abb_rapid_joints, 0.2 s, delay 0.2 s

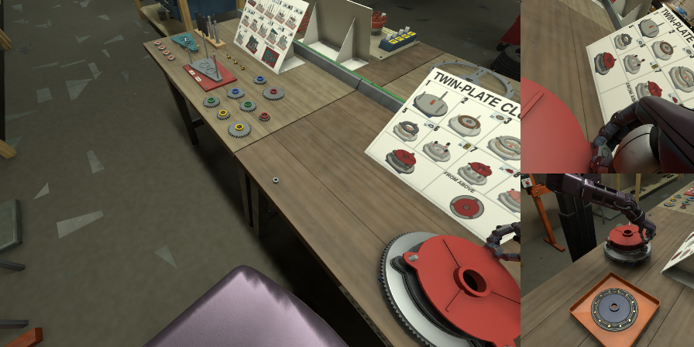R joints 99 48 -120 90 102 -31 -9, 560 -171 976, -1 -1 -100, 72 69 -1, 9, tips 14 28 104, 20 48 105, 5 52 106, -9 35 47, -18 35 43. Torso joints 720. Base. Head 50 55. Camera 97 54 1430, 37 44 -82, 77 -64 0
MoveAbsJ [99.4,48.2,-119.8,90.2,102.5,-31.3,-8.9], vmax, fine, tool0;
g_MoveTo 9.2;
Set_thumb [13.6,28.4,103.9];
Set_index [20.4,48.0,105.0];
Set_middle [5.3,52.3,105.6];
Set_ring [-8.5,35.1,47.2];
Set_little [-18.0,34.7,42.8];
Set_torso [719.7];
Set_base [0.0,0.0,0.0];
Set_head [50.0,54.9];

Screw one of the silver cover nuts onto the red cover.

MoveAbsJ [99.5,47.1,-119.6,101.2,57.5,-43.4,62.6], vmax, fine, tool0;
g_MoveTo 0.0;
Set_thumb [14.1,37.7,100.9];
Set_index [19.1,43.2,103.2];
Set_middle [5.2,43.7,102.4];
Set_ring [-9.1,35.5,46.7];
Set_little [-17.6,34.3,43.0];
Set_torso [722.4];
Set_base [0.0,-0.1,0.0];
